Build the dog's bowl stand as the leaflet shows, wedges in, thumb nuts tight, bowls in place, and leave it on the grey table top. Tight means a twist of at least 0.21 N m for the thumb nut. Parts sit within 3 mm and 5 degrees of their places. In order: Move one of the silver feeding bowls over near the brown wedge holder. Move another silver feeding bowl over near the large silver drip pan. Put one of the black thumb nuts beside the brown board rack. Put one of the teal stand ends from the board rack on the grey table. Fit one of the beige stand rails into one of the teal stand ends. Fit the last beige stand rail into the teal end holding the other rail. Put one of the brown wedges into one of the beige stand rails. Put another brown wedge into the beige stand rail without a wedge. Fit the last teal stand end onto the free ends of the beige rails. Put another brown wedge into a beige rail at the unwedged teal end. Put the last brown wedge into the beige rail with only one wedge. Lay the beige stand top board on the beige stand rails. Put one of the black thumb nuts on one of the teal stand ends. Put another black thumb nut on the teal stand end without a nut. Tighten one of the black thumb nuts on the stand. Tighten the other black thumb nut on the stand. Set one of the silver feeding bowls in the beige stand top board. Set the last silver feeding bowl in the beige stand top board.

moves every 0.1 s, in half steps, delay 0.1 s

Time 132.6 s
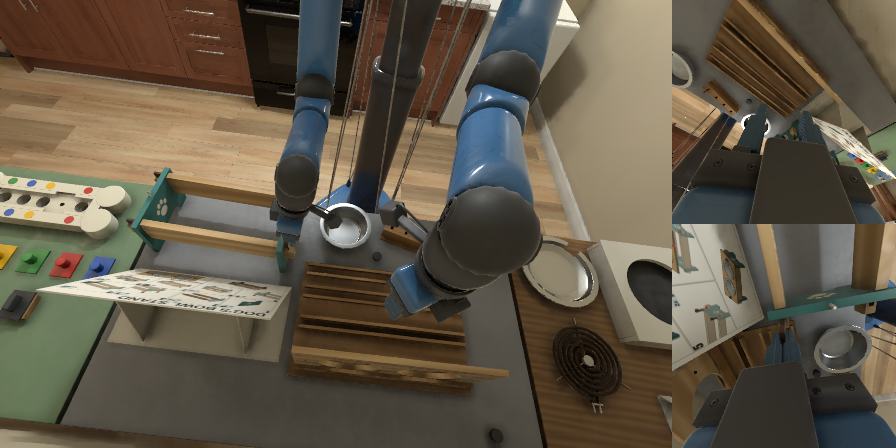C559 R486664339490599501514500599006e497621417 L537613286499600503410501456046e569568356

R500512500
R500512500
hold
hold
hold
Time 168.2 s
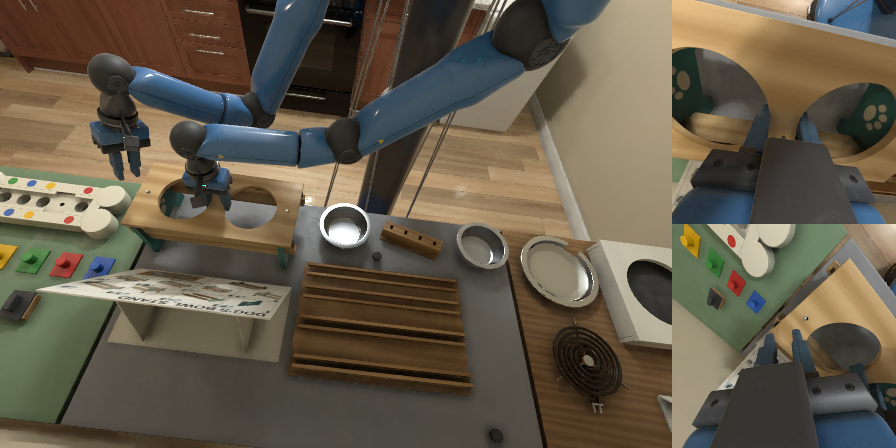C559 R388653370476593472565537567024e459641422 L437676367500600501599500489037e516620376

R500528500e500530500 Le497526500
R500522500e500524500 Le497522500
R502516501e500518500
R502510501e500510500 L500502500
hold
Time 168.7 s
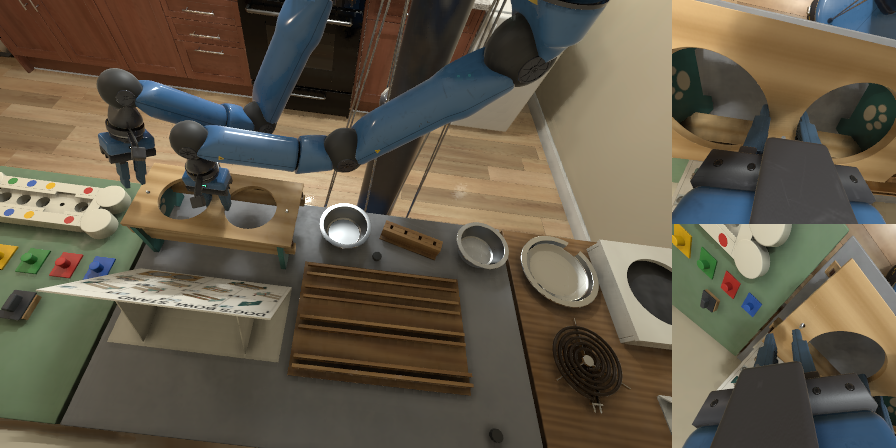C559 R388660370476593472565537567024e459649422 L437676367500600501599500489037e516626376

hold
L500502500500500500523
L500504500
hold
hold
hold
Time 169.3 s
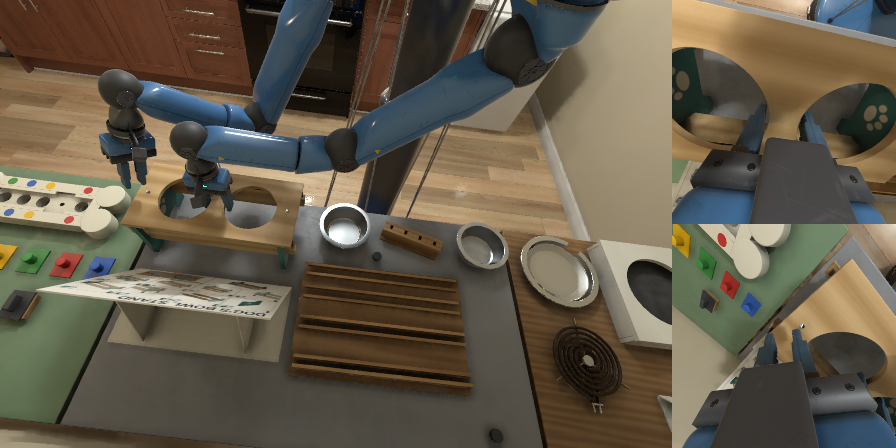C559 R388660370476593472565537567024e459649422 L437676367500600501599500489055e516627376

hold
hold
L500482500
R500500500 L501454498
L504446488499494504500
L510456475501484508500
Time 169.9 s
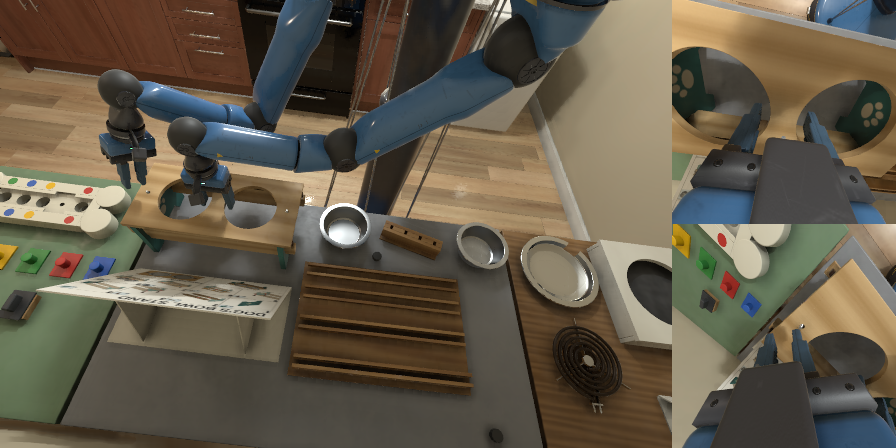C559 R388660370476593472565537567024e459649422 L437671367500600501599500489060e515626376

L515472464501474511500
L517482458503470512500
L520486455502468514500
L521488456502466514500
L527492458501466511500
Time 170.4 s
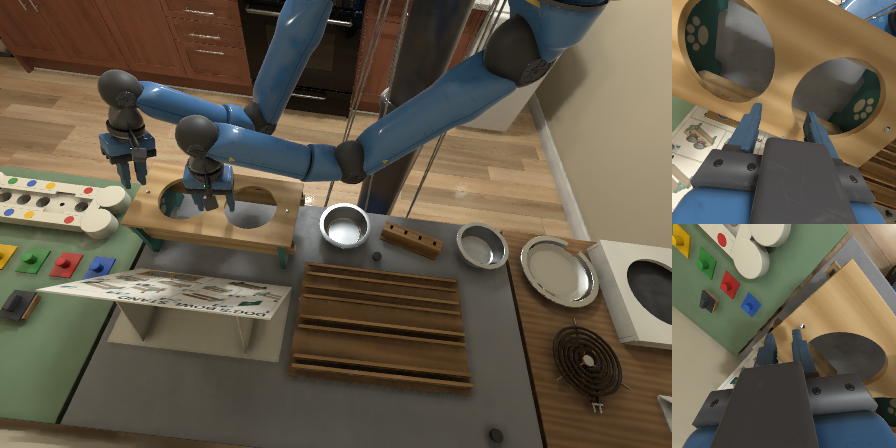C559 R388660370476593472565537567024e459649422 L440664359490599501599510510060e521632371

L532492459501466511492
L536494457501466511500
L540498455500464510500
L544500453501464508500
L547504453502464507500
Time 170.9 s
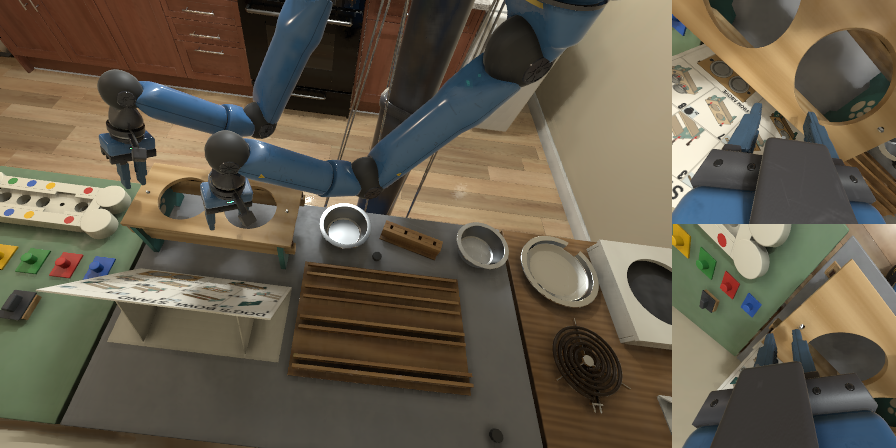C559 R388660370476593472565537567024e459649422 L450662345478597496587522545060e531640368

L548506454502466507500
L548508454502466507500
L551510454501464506500
L553508455501464506500
L553508455504464505500
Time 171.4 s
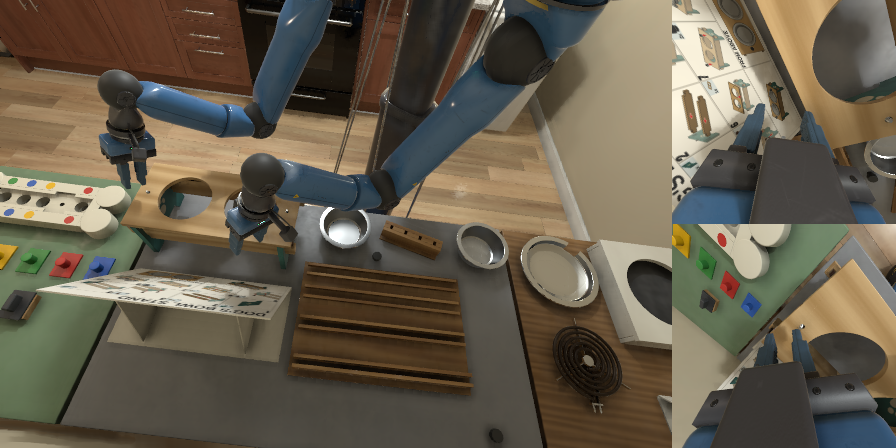C559 R388660370476593472565537567024e459649422 L463663332473596490565526572052e543647365

L554508453504464505500
L555508454502464504500
L558508454503464502500
L561510456503464502500
L563510458503464502500
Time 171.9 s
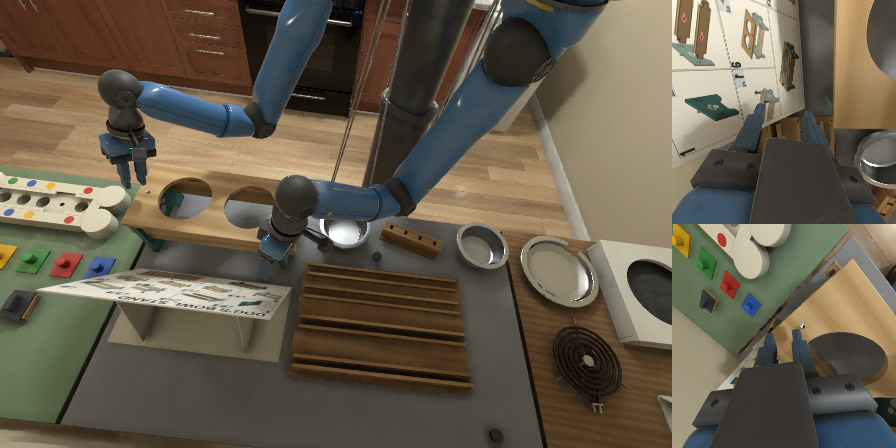C559 R388660370476593472565537567024e459649422 L479666319473595483535526590052e553652364

L563510458503464502500
L563512458506464502500
L563514458506464502500
L564516456504464501500
L564516456504464501500
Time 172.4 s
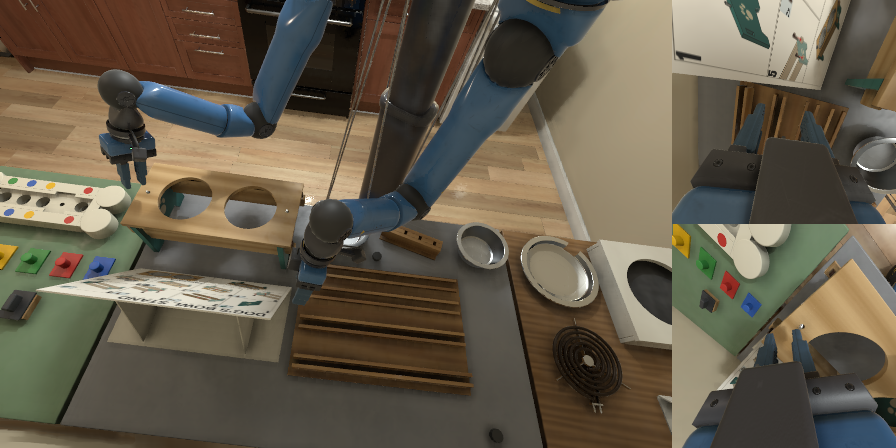C559 R388660370476593472565537567024e459649422 L496669307477595479501522598052e562655363

L559512457504464501500
L556512457504464501500
L557516458504464501500
L559518460506464502500
L562518462506464502500
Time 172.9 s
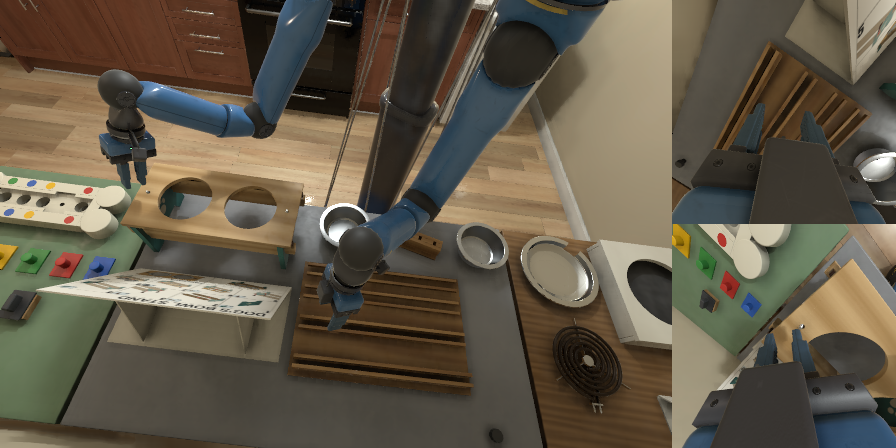C559 R388660370476593472565537567024e459649422 L513673295484596477467517593052e567656362

L564518463504466501500
L565518462506466499500
L565518462507464501500
L563518461506464502500
L563518461504464501500
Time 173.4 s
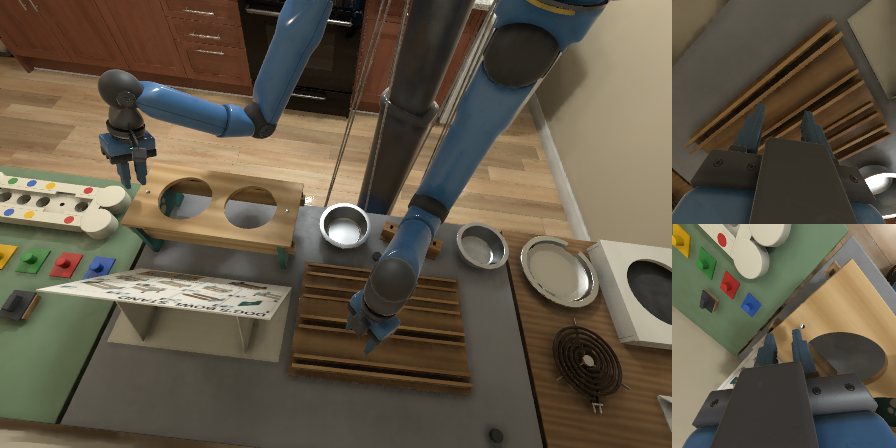C559 R388660370476593472565537567024e459649422 L531679284490597478437511577052e572656359

L565518462504464501500
L564516463504464501500
L564514463507464501500
L563514461507464501500
L563516461504464501500
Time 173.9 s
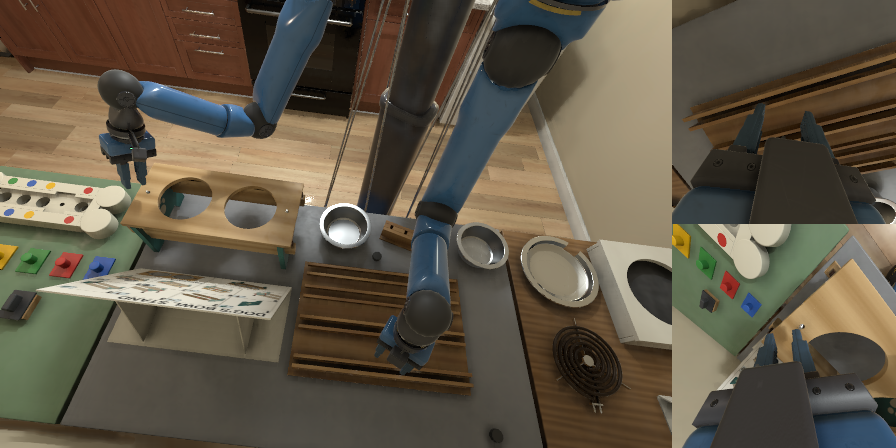C559 R388660370476593472565537567024e459649422 L548683274496598482414506551052e576655354

L562516462504464501500
L561516464506464502500
L563516465506464502500
L567516463504464501500
L568518461504464501500
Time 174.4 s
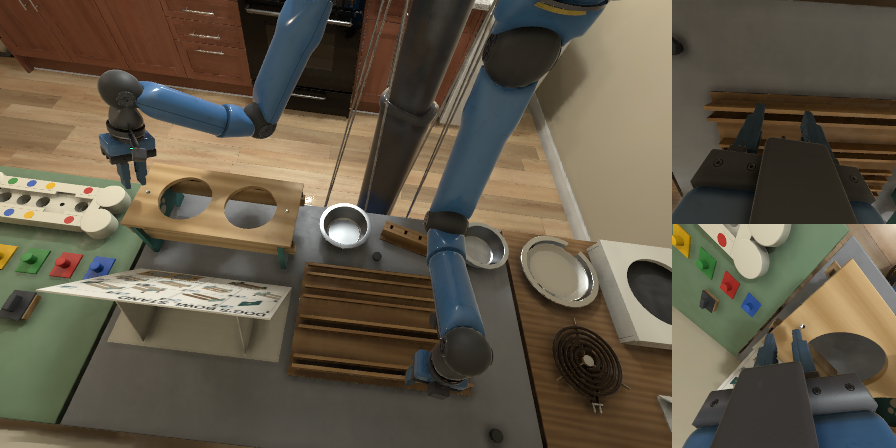C559 R388660370476593472565537567024e459649422 L566688263499599487402502519052e579652346

L565520462504466501500
L563516465504466501500
L560514468506464502500
L560512471506464502500
L560512471504464501500
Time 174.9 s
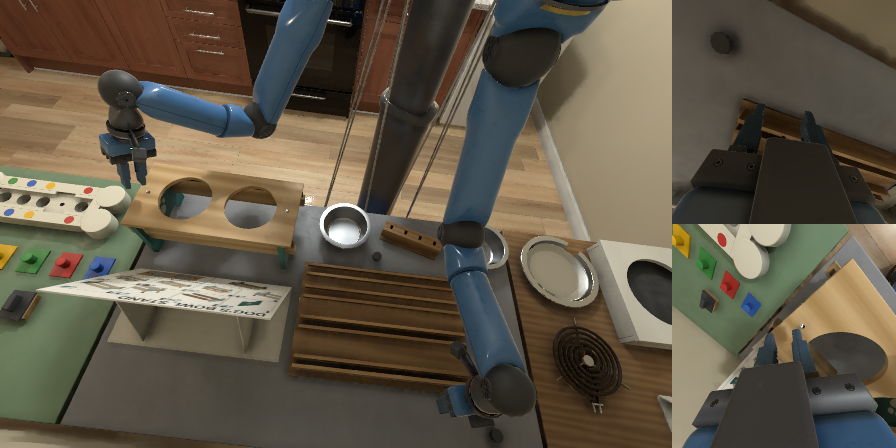C559 R388660370476593472565537567024e459649422 L584693253501600493401500485052e585647336

L560512468504464501500
L560512468503464502500
L560514468503464502500
L559514472504466501500
L554512476504470501500
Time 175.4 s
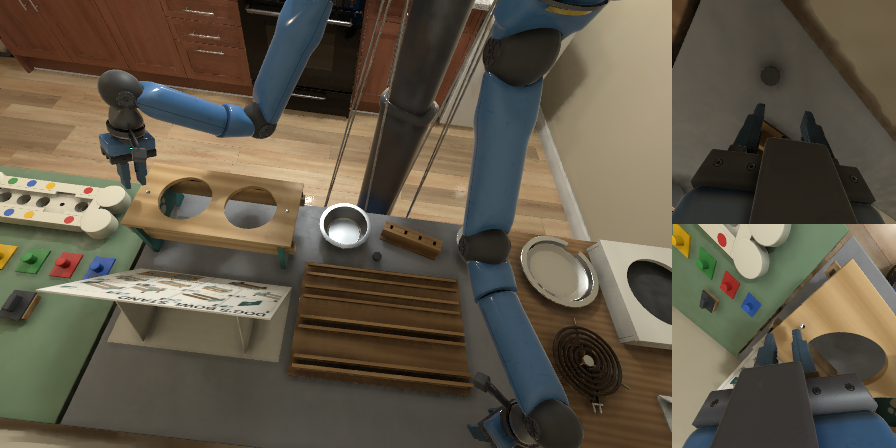C559 R388660370476593472565537567024e459649422 L599697245501600497411500455052e592639325

L543510483502474501500
L526506490500484500500
L511502496500494500500
hold
hold
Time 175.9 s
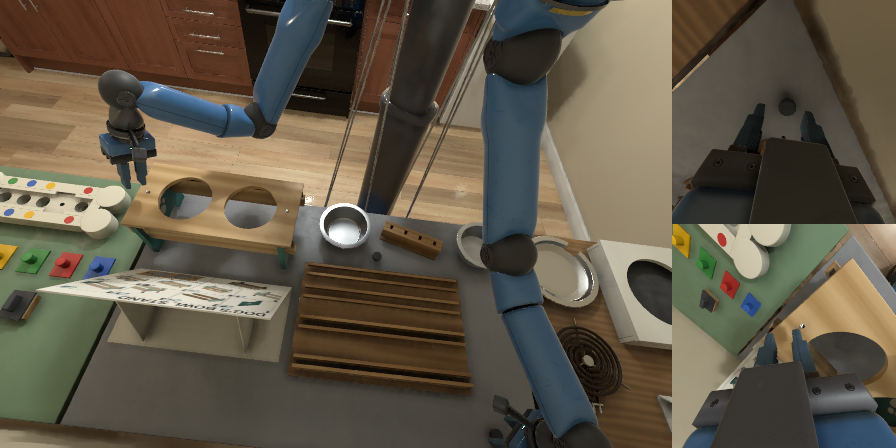C559 R388660370476593472565537567024e459649422 L610700240500600501424501435052e597631318

hold
hold
L499518494
L499534489
L499534492
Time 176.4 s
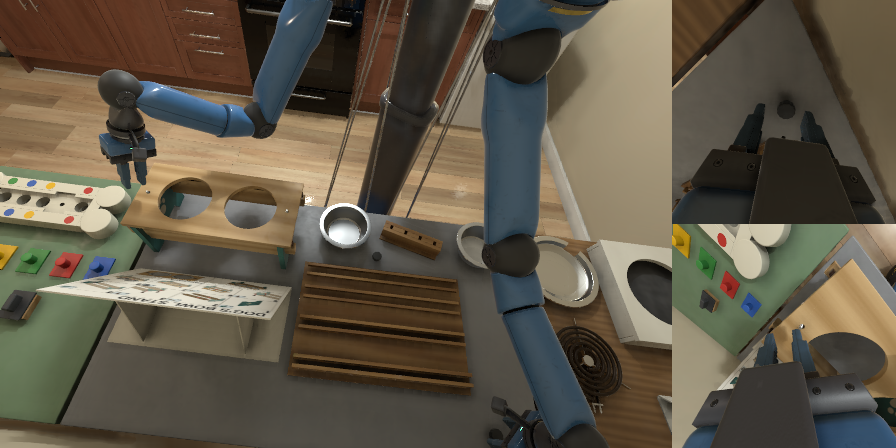C559 R388660370476593472565537567024e459649422 L610703239500600501424501436052e597630317

L498528496
L498516499
hold
hold
L500498500499502502460
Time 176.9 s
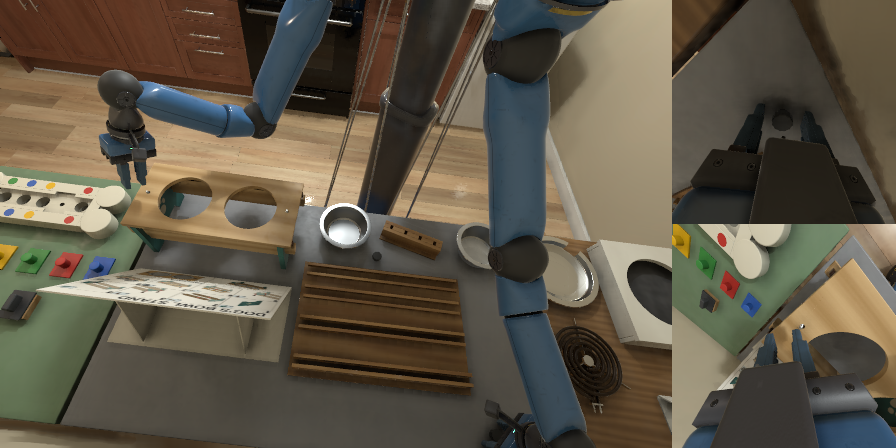C559 R388660370476593472565537567024e459649422 L610708238500600500424501436052e597626314

L500500500500502500460
L502500501500500500460
hold
hold
hold
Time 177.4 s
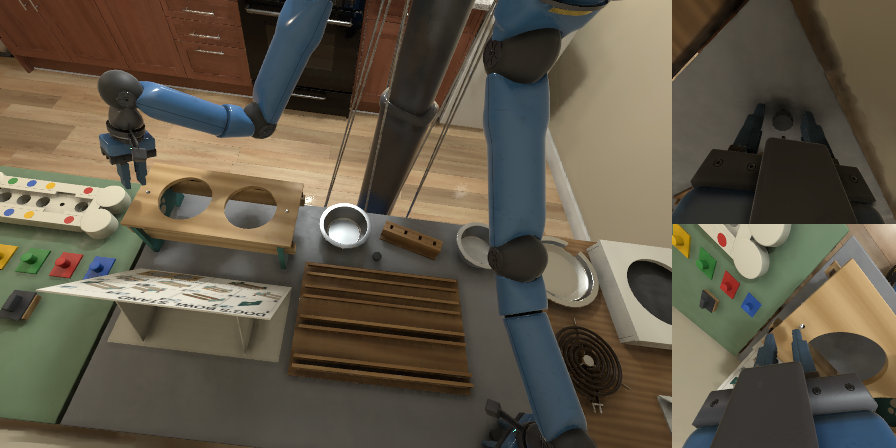C559 R388660370476593472565537567024e459649422 L610708238500600500423500436050e598627314

L500500500500500500460
L500500500500500500472
hold
hold
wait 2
L502472504
